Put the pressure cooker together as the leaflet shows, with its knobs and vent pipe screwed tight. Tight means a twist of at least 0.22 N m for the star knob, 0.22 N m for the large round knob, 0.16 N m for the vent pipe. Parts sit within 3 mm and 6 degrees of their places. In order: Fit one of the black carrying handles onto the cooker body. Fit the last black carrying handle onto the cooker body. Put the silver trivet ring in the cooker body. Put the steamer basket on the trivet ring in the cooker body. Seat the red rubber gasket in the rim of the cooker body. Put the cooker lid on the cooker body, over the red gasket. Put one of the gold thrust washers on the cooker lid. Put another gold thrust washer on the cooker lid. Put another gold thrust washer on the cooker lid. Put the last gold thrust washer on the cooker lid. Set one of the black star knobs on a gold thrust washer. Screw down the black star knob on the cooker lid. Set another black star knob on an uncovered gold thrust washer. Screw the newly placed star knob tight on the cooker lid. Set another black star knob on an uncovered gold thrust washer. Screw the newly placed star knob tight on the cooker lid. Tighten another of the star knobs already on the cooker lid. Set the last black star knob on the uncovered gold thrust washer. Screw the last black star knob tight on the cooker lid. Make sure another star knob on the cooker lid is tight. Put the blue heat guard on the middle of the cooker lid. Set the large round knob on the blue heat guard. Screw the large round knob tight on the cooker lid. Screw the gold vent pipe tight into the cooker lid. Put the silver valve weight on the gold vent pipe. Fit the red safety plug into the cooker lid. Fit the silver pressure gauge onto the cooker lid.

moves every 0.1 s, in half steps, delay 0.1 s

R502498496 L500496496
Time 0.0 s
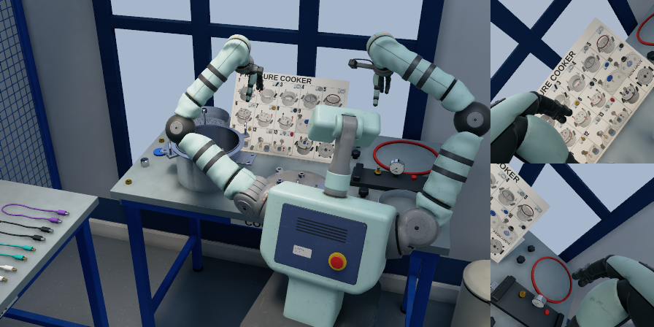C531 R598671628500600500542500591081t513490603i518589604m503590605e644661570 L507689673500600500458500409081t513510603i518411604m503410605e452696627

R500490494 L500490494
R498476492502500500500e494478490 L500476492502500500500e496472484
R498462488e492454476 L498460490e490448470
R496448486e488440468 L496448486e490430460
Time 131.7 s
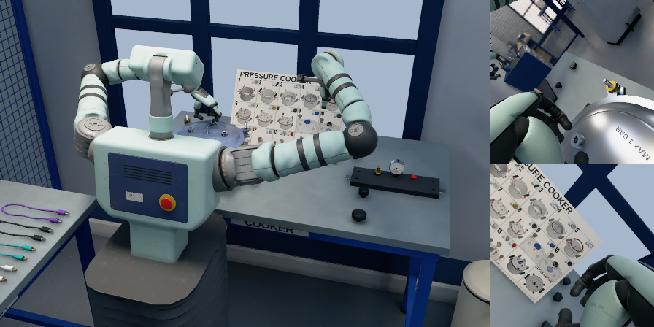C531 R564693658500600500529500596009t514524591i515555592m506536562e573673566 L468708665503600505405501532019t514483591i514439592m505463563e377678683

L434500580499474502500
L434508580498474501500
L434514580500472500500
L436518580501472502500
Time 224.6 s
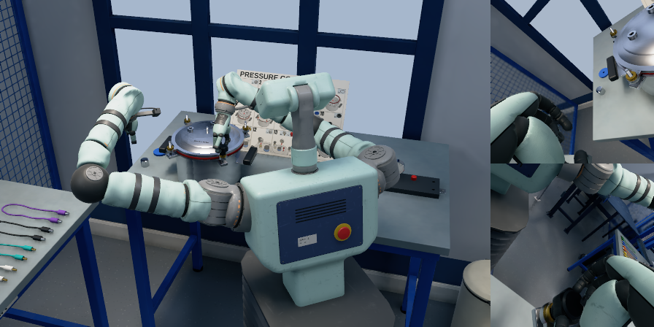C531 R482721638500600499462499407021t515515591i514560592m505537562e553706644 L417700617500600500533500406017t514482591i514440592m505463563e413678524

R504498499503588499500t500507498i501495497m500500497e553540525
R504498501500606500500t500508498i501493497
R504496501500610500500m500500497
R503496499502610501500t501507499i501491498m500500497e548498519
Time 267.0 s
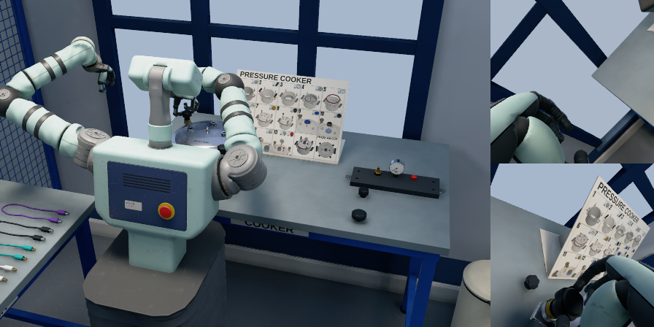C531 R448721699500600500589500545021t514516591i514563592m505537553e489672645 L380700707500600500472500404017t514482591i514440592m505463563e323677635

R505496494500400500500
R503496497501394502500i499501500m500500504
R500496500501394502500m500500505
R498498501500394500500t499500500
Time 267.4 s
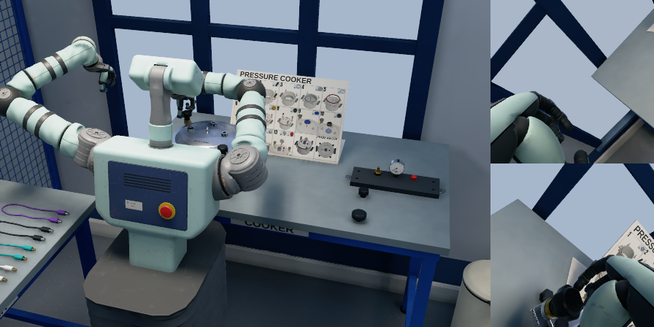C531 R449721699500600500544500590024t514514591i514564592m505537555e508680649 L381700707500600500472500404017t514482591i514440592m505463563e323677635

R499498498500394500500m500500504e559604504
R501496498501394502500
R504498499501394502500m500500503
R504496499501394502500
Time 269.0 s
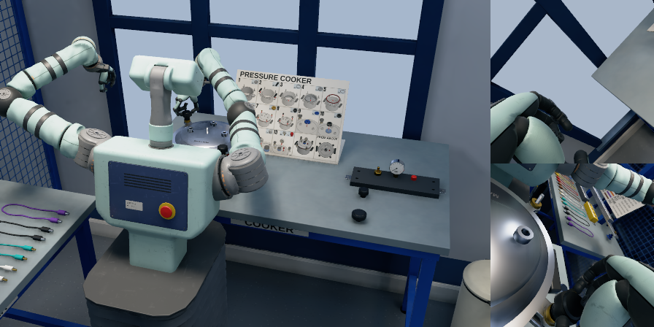C531 R448721699499600499415498447019t514516591i514560591m505537561e497698652 L381700708500600500472500404017t514482591i514440592m505463563e323677635

R501496496501510498500m500500497
R501496498501550498500i501492497
R503498497500588500500m500500497
R503498497501602502500
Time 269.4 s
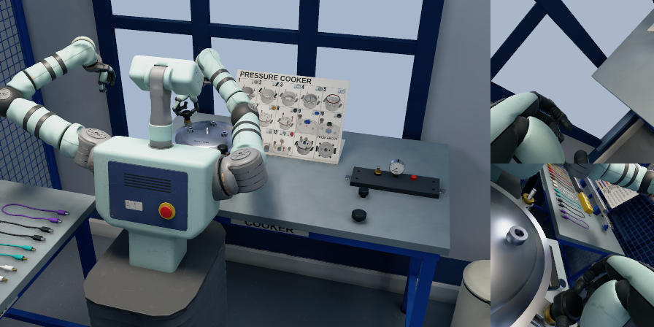C531 R448721699501600500408500462019t514516591i514560592m505537557e503702652 L380700708500600500472500404017t514482591i514440592m505463563e323677635

R503498497501606502500e573534487
R503498497501606502500m500500498
R503498497501606502500
R503498497501606502500e526472495
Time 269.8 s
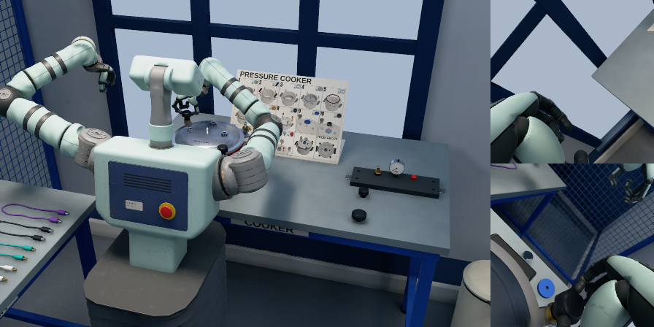C531 R448721699501600500408500539019t513517591i514560591m505537554e520709650 L380700708500600500472500404017t514482591i514440592m505463563e323677635

R503496497501606502500m500501499
R503496497501608502500
R503496497500608500500
R505496496500606500500
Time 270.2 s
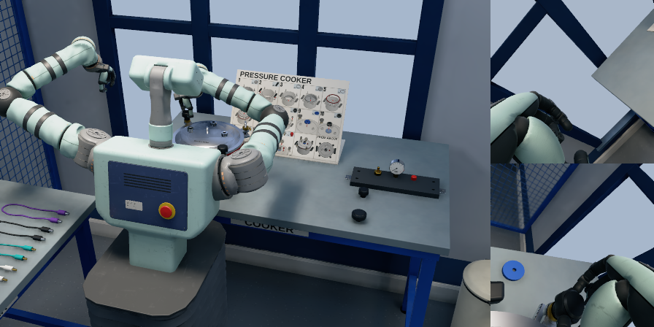C531 R448721699500600500465500594019t513518591i514561591m505537553e523698649 L380700708500600500472500404017t514482591i514440592m505463563e323677635

R505496496502606499500
R505496494501608498500
R505496494501598498500e408438491
R503494495502558499500e441482498
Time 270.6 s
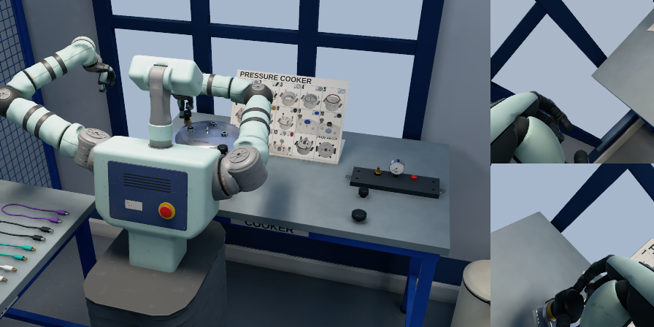C531 R448721699500600500543500590019t514518591i514561591m505538553e508680649 L380700708500600500472500404017t514482591i514440592m505463563e323677635

R503494495502520499500e479518506
R505496494500524500500t501504499i501495499
R505496494499562498500t500501500i500499500
R503496495501574498500t499500500i500501500
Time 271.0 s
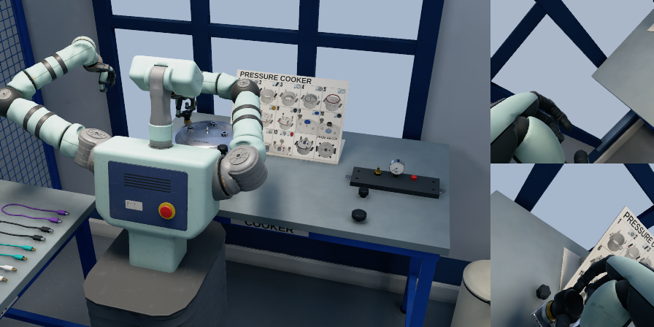C531 R448721699500600500569500572019t515517591i514561591m505538553e500677648 L381700708500600500472500404017t514482591i514440592m505463563e323677635

R501494496504542499500t499499500i499502500
R503494497502492501500t500497500i500502500e505490496
R504498499500440500500i500502500e557498504
R503498497500406500500
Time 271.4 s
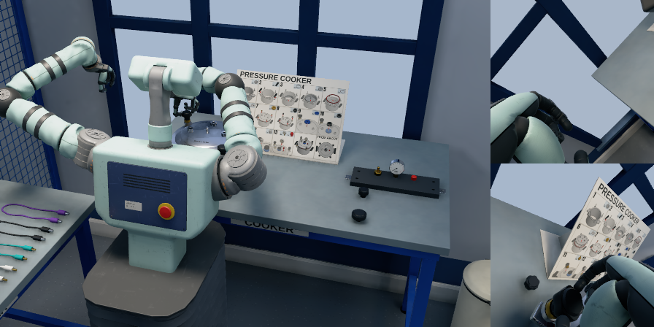C531 R448721699500600500587499550022t514516591i514563591m505538553e491671645 L380700708500600500472500404017t514482591i514440592m505463563e323678635

R501496496500396500500m500499504
R501496498500394500500t499500500m500499506
R500496500500394500500m500499506e587600512
R502498499501394502500m500500504
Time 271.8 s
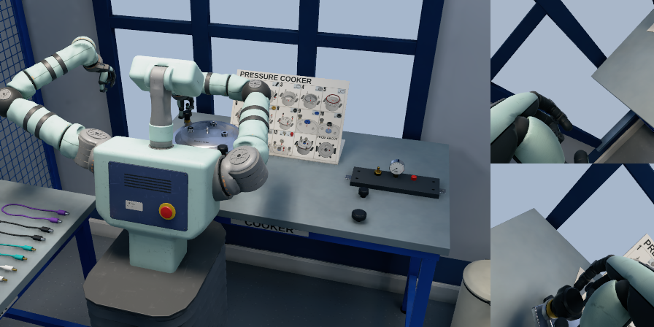C531 R448721699501600500529500596024t514514591i514565592m505537556e512681649 L381700707500600500472500404017t514482591i514440592m505463563e323678635

R504498499499394502500m500500503
R504496499500394500500m500500503
R501498498501394502500
R499498498499394502500
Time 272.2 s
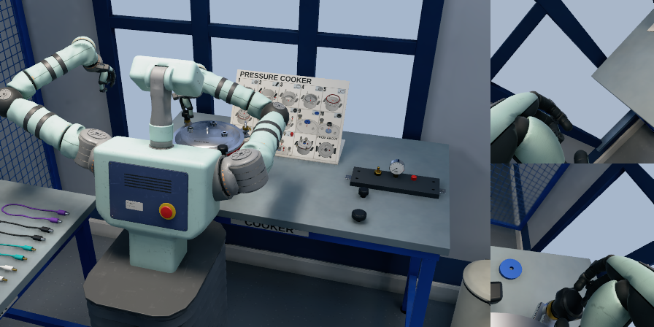C531 R448721699500600500459500591024t513514591i514565592m505536561e524700649 L381700708500600500472500404017t514482591i514440592m505463563e323678635

R502498499498394501500e467540507
R501498498500394500500
R499498496501394502500
R501496498501394502500t501505500i500495500
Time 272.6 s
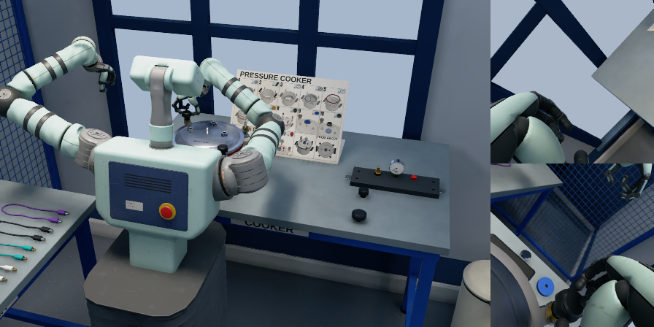C531 R448721699500600499403500524024t513514591i514565592m505536562e519708650 L381700708500600500472500404017t514482591i514440592m505463563e323678635

R501498496500394500500
R501498496502416499500i500495500
R501496496502458499500t499499499i500499499
R501496496501508498500t499502499i501497499m500500499
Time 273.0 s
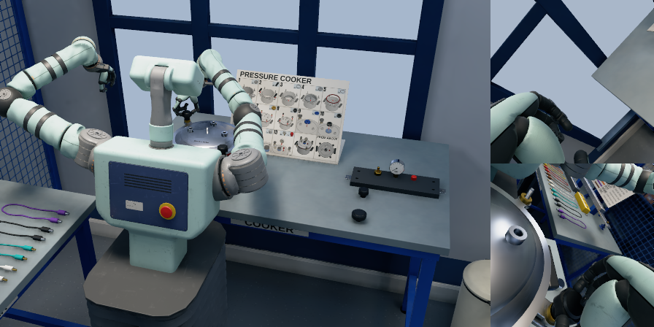C531 R448721699498600499413498451019t515517591i514561592m505536562e500699652 L380700708500600500472500404017t514482591i514440592m505463563e323678635

R503496497501562496500t499506498i501494498m500500497
R505496496501596498500t500507498i501494498
R503498497502606499500t501509498i501492498m500500497
R503498497501608502500m500500497e574526483
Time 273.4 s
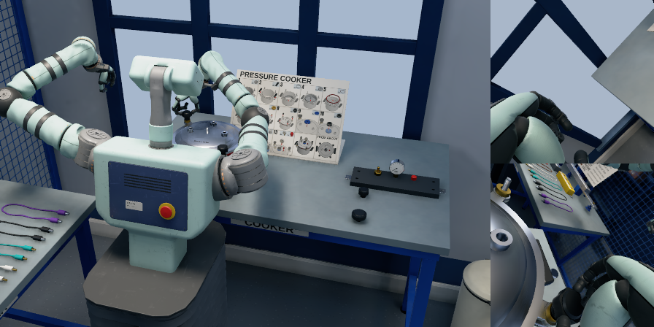C531 R448721699500600500401500485019t513517590i514560591m505536560e511704652 L381700708500600500472500404017t514482591i514440592m505463563e323678635

R503496495501608502500
R503498495501606502500i501491497m500500497
R503498497501606502500t502507498e521464494
R503498497500606500500
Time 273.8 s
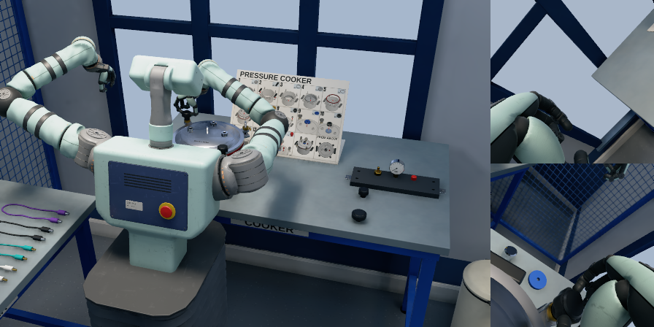C531 R448721699500600500421500562018t513518591i514561592m505536557e524704649 L380700708500600500472500404017t514482591i514440592m505463563e323677635

R503496495502606499500m500500498
R503496495502606499500
R503496495502608499500
R503496495502608499500m500501499
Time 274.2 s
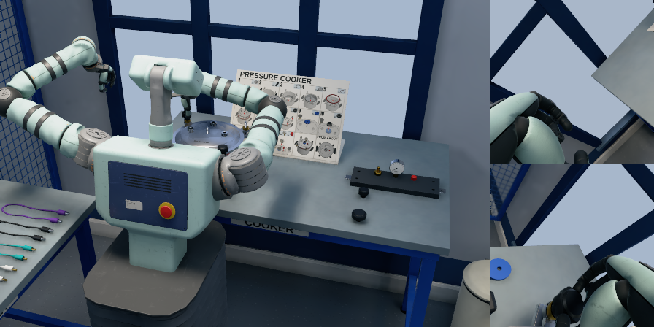C531 R448721699500600500490500599018t514518591i514561591m505536554e520690649 L380700708500600500472500404017t514482591i514440592m505463563e323677635

R503496495502608499500
R503496495501588498500e410452492
R501496496501544498500e452498501
R503496495502514499500i501492498e486522508
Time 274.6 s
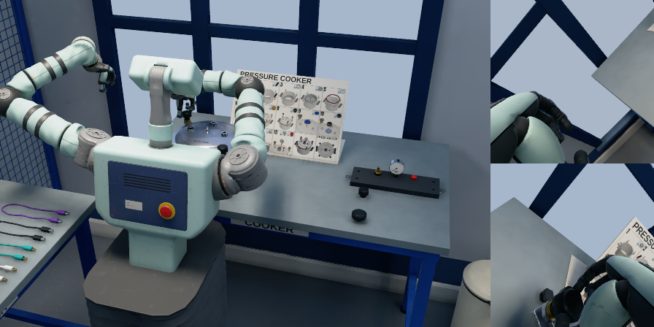C531 R449721699500600500561500579019t515518591i514561591m505537553e502675647 L380700708500600500472500404017t514482591i514440592m505463563e323677635

R503496495502534499500t500503499i500496499
R503496495502574499500t500499500i500501500
R501494496502568499500
R501494498502530499500t500498500i500502500
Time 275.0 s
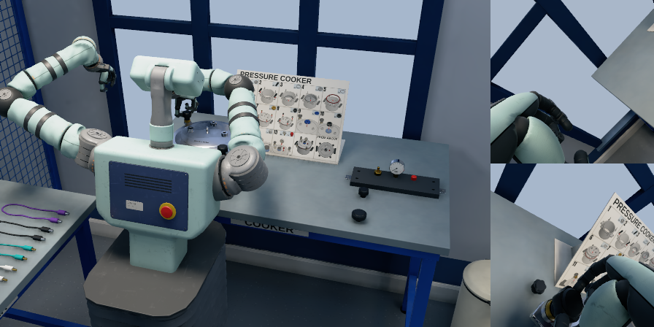C531 R449721699500600500583500556019t515517591i514561591m505537553e493673646 L381700708500600500472500404017t514482591i514440592m505463563e323678635

Rt500497500i500502500
Rt499497500
hold
hold
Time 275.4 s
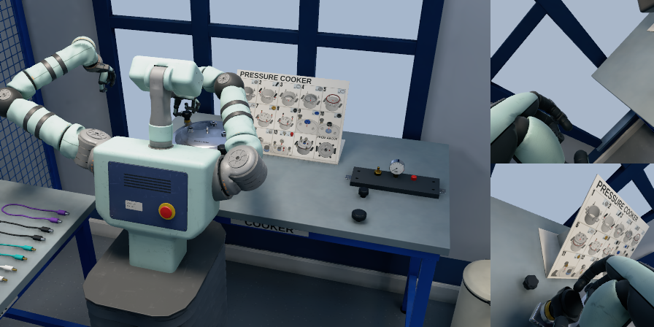C531 R449721699500600500590500545024t515514591i514564592m505537553e489671645 L381700708500600500472500404017t514482591i514440592m505463563e323678635

R499498498500456500500m500499502e541504507
R501498498500410500500m500500505
R503498497500394500500m500499506
R503496497500394500500m500500505
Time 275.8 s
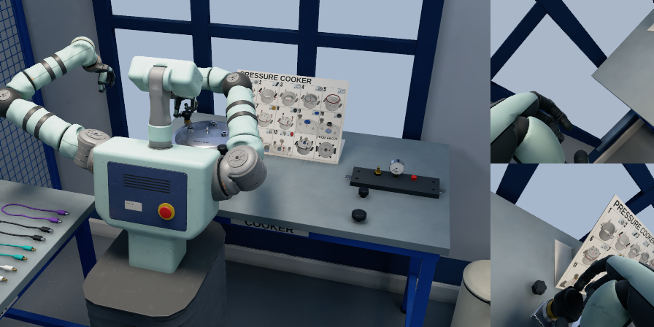C531 R448721699501600500570499572024t514514591i514564592m505537555e499673647 L380700708500600500472500404017t514482591i514440592m505463563e323678635

R501498498501394502500t499500500m500500504e590600516
R501498498501394502500
R501498498500394500500e558600500
R502498499500394500500m500500501
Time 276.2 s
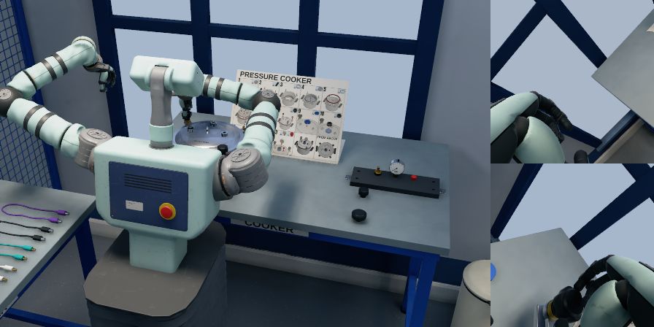C531 R448721699500600500496500600024t513514591i514564592m505537561e519691650 L381700708500600500472500404017t514482591i514440592m505463563e323678635

R502498499499394502500
R503500497499396502500
R501500498501396502500e478544504
R499498498500394500500
